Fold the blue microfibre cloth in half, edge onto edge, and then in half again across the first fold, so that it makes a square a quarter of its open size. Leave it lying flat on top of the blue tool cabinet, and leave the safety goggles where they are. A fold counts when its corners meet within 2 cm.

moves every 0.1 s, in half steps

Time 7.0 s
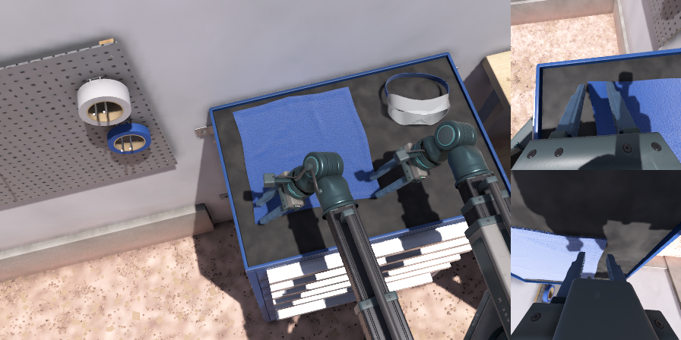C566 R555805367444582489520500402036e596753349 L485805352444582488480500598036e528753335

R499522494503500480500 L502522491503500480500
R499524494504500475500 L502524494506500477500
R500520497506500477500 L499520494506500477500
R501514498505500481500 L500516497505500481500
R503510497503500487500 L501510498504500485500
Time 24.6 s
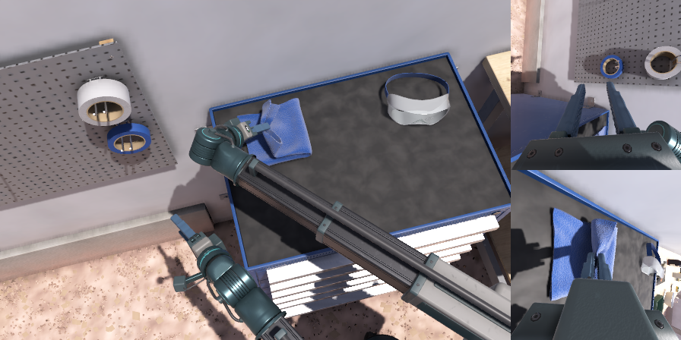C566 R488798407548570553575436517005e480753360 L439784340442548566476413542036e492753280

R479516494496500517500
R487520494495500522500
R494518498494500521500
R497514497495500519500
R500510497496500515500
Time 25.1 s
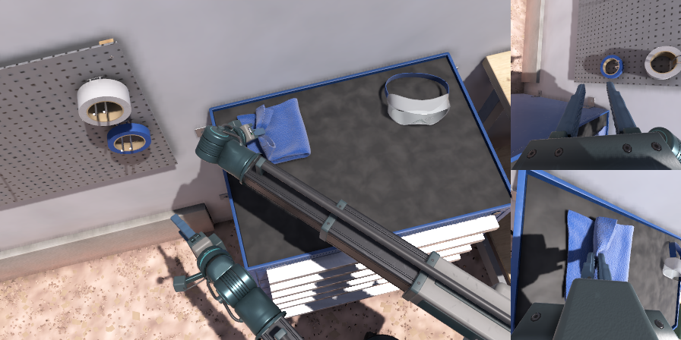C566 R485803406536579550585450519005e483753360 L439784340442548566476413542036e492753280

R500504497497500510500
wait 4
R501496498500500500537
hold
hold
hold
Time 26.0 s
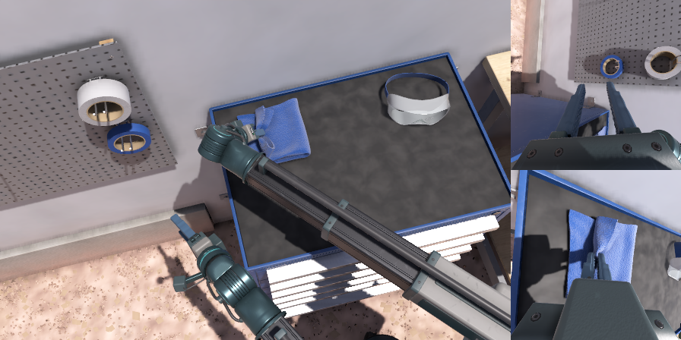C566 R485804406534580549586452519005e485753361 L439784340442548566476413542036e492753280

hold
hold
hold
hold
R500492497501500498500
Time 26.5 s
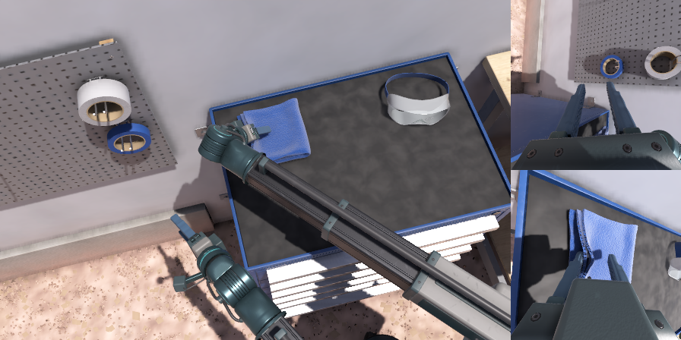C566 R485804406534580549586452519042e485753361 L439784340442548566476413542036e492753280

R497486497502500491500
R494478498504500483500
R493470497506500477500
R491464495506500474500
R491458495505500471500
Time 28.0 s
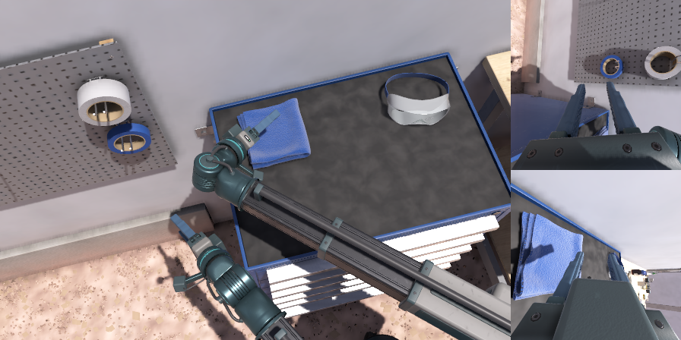C566 R494780405553542574558419504042e482753346 L439783340442548566476413542036e492753280

hold
hold
hold
hold
hold
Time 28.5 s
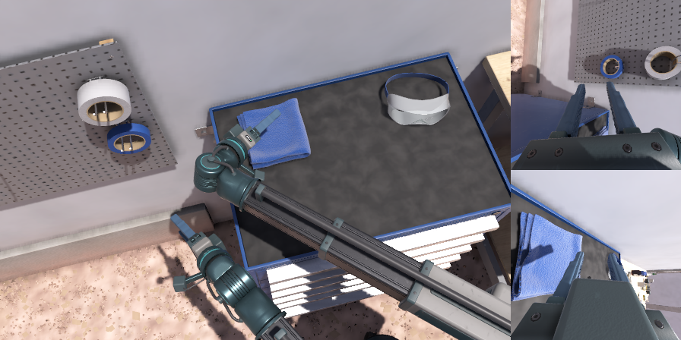C566 R494780405553542574558419504042e483753346 L438784340442548566476413542036e492753280

hold
hold
hold
hold
hold
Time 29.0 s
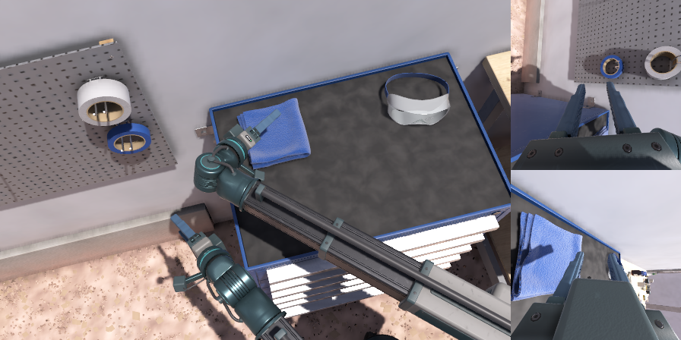C566 R494780405553542574558419504042e483753346 L438784340442548566476413542036e492753280

done
